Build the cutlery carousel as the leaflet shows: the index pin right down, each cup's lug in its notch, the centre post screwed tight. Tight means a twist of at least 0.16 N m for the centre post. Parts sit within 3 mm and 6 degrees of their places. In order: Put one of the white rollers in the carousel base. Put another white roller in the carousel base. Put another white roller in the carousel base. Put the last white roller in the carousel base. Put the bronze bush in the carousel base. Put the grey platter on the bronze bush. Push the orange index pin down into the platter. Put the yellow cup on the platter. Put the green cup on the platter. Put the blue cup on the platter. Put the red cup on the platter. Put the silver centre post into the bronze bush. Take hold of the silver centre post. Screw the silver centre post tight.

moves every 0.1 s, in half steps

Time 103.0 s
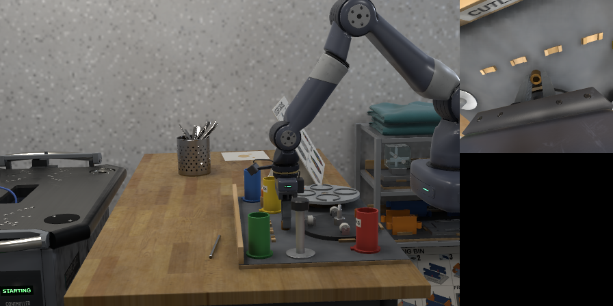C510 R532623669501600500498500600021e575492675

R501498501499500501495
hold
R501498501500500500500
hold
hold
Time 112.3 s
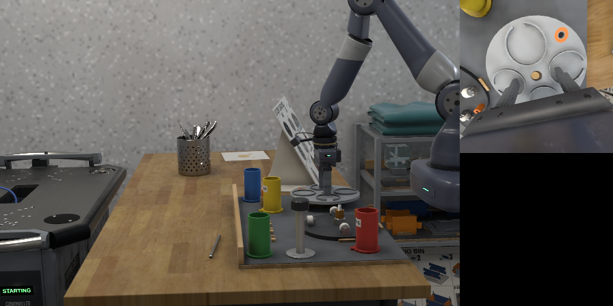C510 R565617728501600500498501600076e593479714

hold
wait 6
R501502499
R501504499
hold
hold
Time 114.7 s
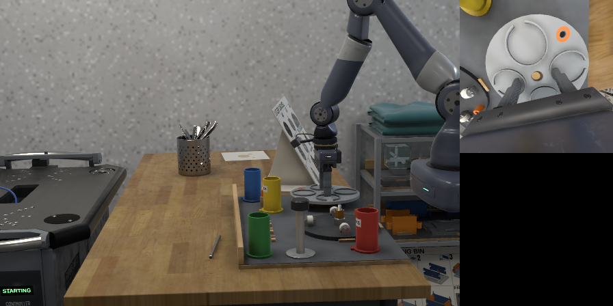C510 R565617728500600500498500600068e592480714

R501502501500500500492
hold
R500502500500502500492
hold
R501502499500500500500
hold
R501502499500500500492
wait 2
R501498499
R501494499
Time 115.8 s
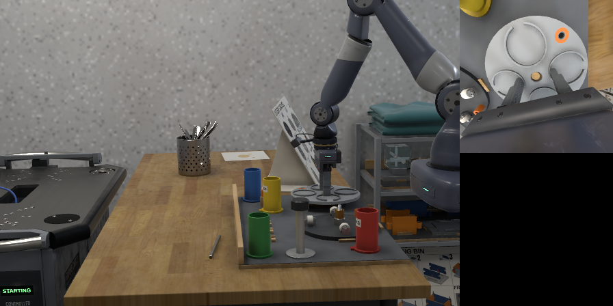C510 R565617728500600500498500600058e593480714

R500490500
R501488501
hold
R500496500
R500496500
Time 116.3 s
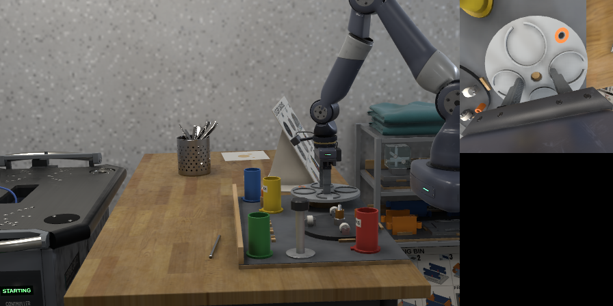C510 R565616728500600500498500600058e594479714

hold
R501494499
R501484499
R501472499
R500466500
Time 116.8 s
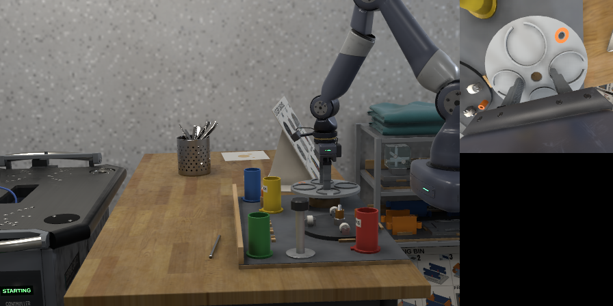C510 R565612728500600500498500600058e596477712

R501464499
R500464497
R502468493500502500500
R500478489500508500500
R501486483500514500500
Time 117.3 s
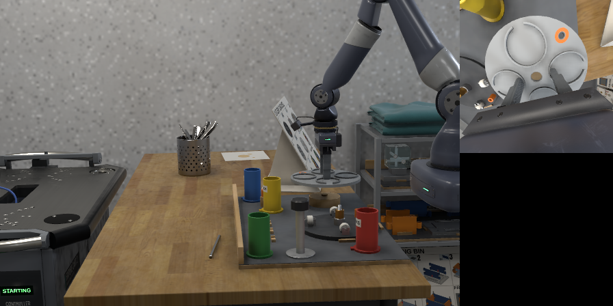C510 R565604726500600500503500600058e601472709

R502492476500520500500
R503496470500522500500
R501498469500522500500
R501498469499522501500
R503496468499524501500
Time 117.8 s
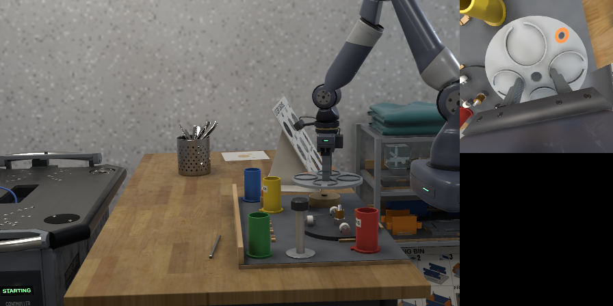C510 R565604718500600500524500597058e602470705

R503498468500524500500
R501498469500524500500
R501498469500522500500
R503498468500522500500
R503498468500524500500
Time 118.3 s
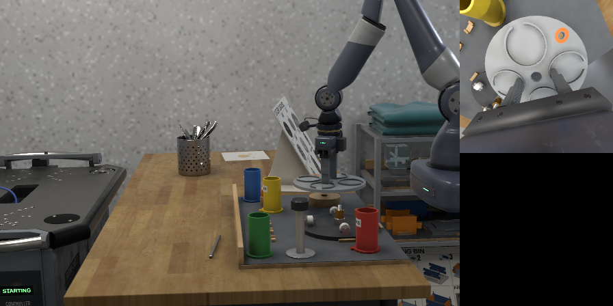C510 R566604709500600500545500589058e601470700

R501496469499522501500
R501496469499522501500
R501496469500524500500
R501498469500524500500
R501498469500522500500
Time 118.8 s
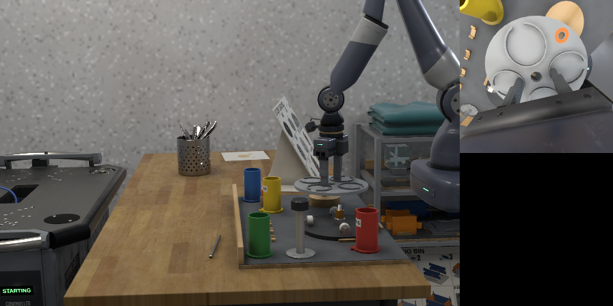C510 R566604700500600500564500577058e601469695

R503496468499522499500
R501496469499522499500
R501496469500524500500
R501498469499524501500
R503498468499522501500
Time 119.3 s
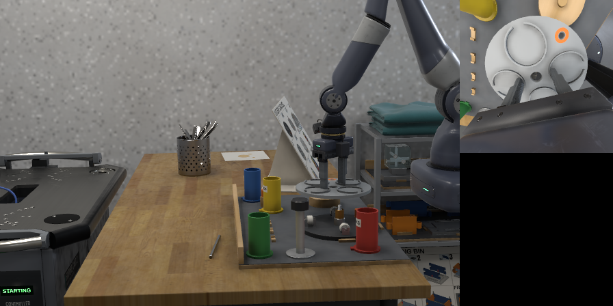C510 R566604691500600499579500561058e601469690

R503498468500522500500
R501496469500522500500
R501498469500524500500
R501498469500524500500
R503498468500522500500
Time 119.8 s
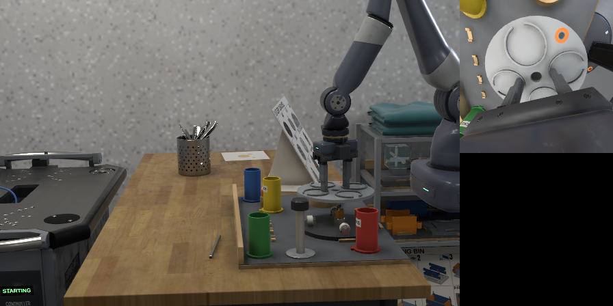C510 R566604682500600500591500542058e601469685

R503496468499522501500
R501496469499524501500
R501498472500524500500
R503498470500522500500
R501498469500522500500
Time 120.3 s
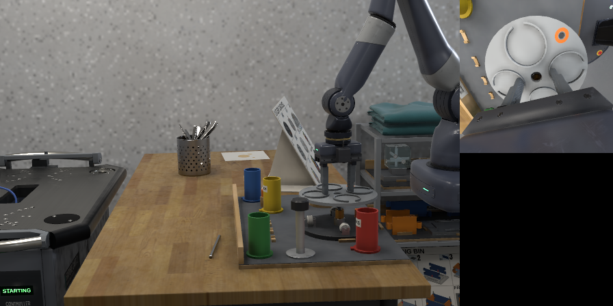C510 R566604674500600500598500521058e602469680

R501496469500522500500
R503496470499522499500
R502498476499518501500
R501500483499514501500
R502502490500510500500
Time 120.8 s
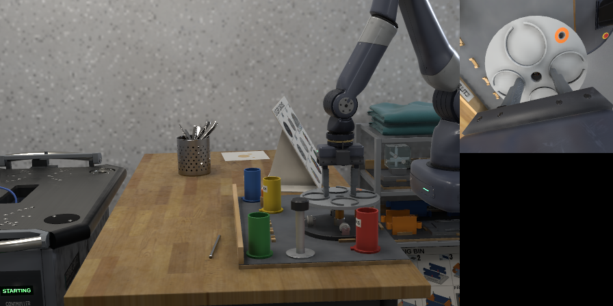C510 R566604667500600500600501503058e602469676

R500504494
R501508499
R501510501
R501512501
R501512501
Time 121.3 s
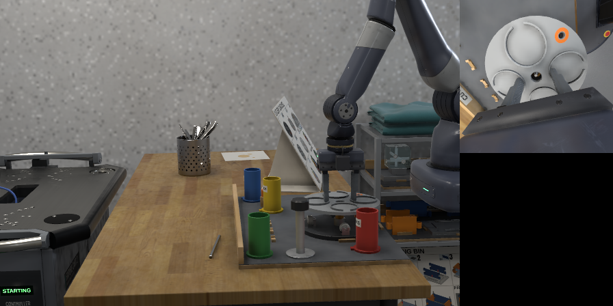C510 R566607667500600500600500502058e599471675

R501510501
R501508501
R501504501
hold
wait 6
R501500501
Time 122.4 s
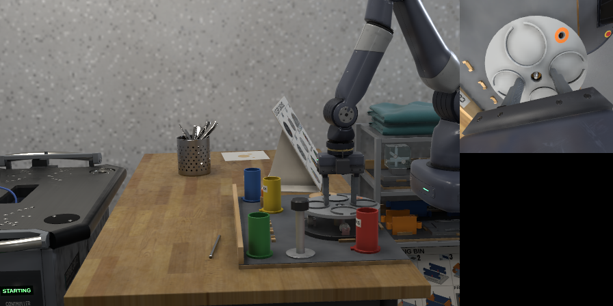C510 R566609667500600500600500502058e597472674

R500504500
R499506501
R500506500
R501506501
R501506501
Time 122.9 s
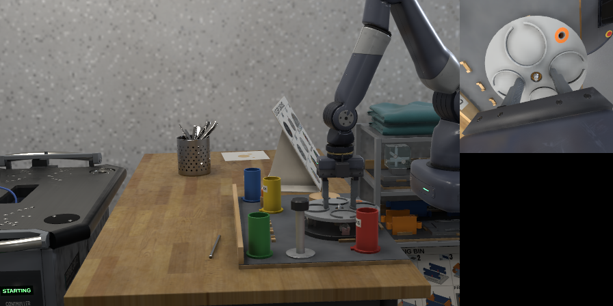C510 R566612667500600500600500502058e595474674

R501506501
R501506501
R501504501
R500504500
R500502500
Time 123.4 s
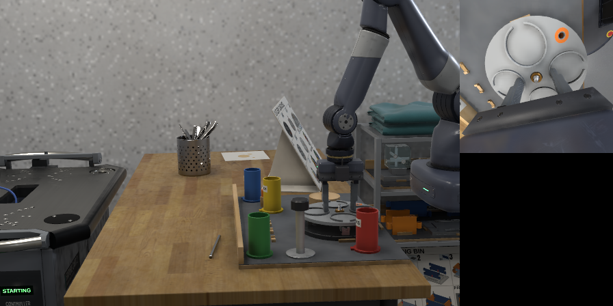C510 R566614667500600500600500502058e593475673

hold
R501498501
hold
hold
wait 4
R501500501500500500514
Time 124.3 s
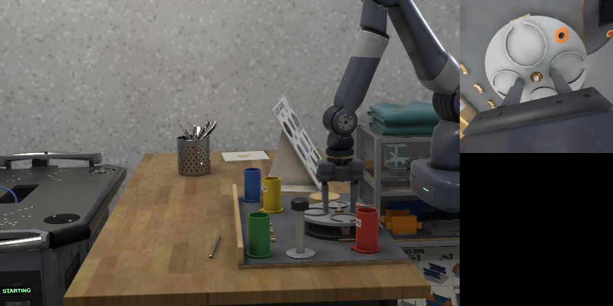C510 R566614667500600500600500503058e593475673

R501500501500500500512
hold
hold
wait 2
R501486501
R501470501
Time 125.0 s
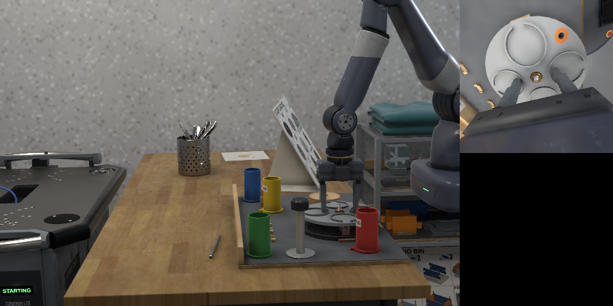C510 R566613667500600500600500502070e594475673

R501456501
R500450503
R497448508
R489452515500500500495
R477466532
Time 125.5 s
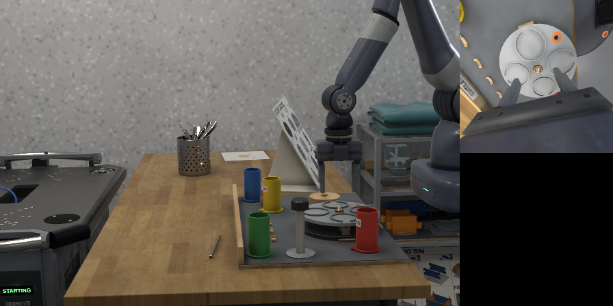C510 R565600668500600500600500502070e605467677

R463480548500500500492
R452490563500500500495
R447496573500500500493
R444500576
R443500574500500500495
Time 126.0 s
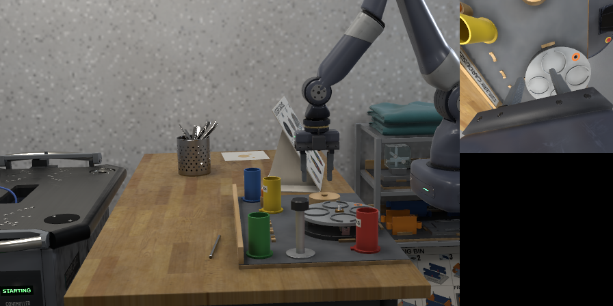C510 R552597685500600499600500502055e600469686

R443498574
R446498574503500500495
R444498576
R443498574501500501495
R445498573
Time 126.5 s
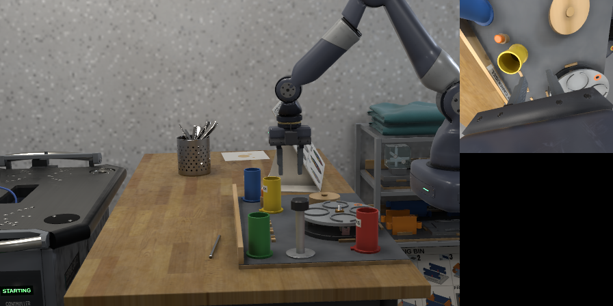C510 R536597706500600500600500502040e592475696

R446498571500500500496
R449498569
R455500560
R465506548
R473512536
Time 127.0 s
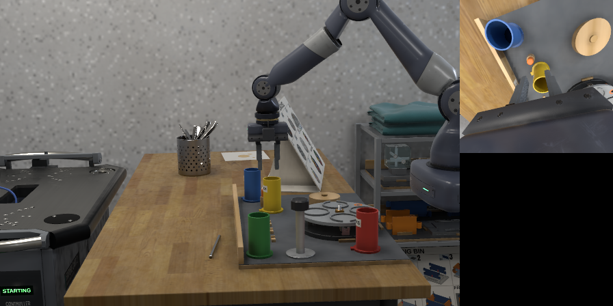C510 R523598723501600499600499502036e585484705

R485524519
R497534508501500501503
R500538503
R503536500
R501530499500500500495
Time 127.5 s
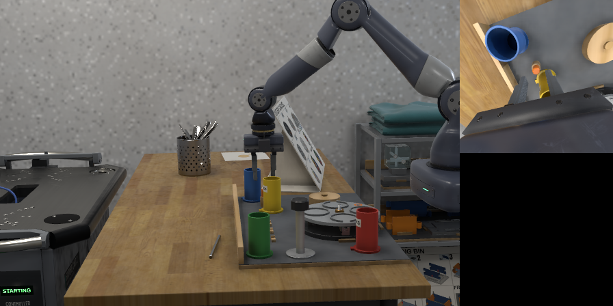C510 R521606726500600500600500502039e580490707

R501526499
R501522499
R503520500
R503520500
R501520501
